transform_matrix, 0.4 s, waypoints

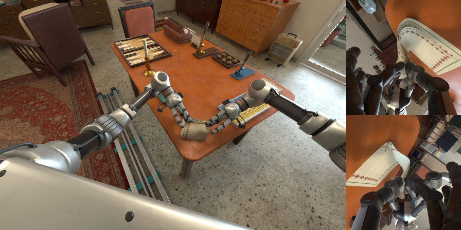R 525 -58 84, -48 72 -50, -72 0 69, 0, tips 0 -9 146, 23 78 145, 0 9 148, -23 77 145. L 526 51 79, -49 -72 -50, 72 0 -69, 0, tips 0 12 146, 23 -78 145, 0 -4 148, -23 -78 145. Base. Head 14 52. Camera 124 19 621, 60 15 -79, 25 -97 0
right matrix: -0.496 -0.723 -0.481 0.525 -0.694 -0.003 0.720 -0.058 -0.522 0.691 -0.500 0.084; gripper: 0.000; thumb: 0.000 -0.009 0.146; index: 0.023 0.078 0.145; middle: 0.000 0.009 0.148; ring: -0.023 0.077 0.145
left matrix: -0.494 0.721 -0.485 0.526 0.699 -0.002 -0.715 0.051 -0.517 -0.693 -0.503 0.079; gripper: 0.000; thumb: 0.000 0.012 0.146; index: 0.023 -0.078 0.145; middle: 0.000 -0.004 0.148; ring: -0.023 -0.078 0.145
base: 0.000 0.000 0.000
head: 0.252 0.903

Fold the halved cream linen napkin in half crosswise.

right matrix: -0.494 -0.726 -0.478 0.531 -0.695 0.000 0.719 -0.059 -0.522 0.687 -0.505 0.082; thumb: 0.000 0.009 0.139; index: 0.023 0.078 0.144; middle: 0.000 -0.016 0.136
left matrix: -0.493 0.725 -0.480 0.533 0.699 0.002 -0.715 0.050 -0.518 -0.688 -0.508 0.076; thumb: 0.000 -0.004 0.139; middle: 0.000 0.020 0.134
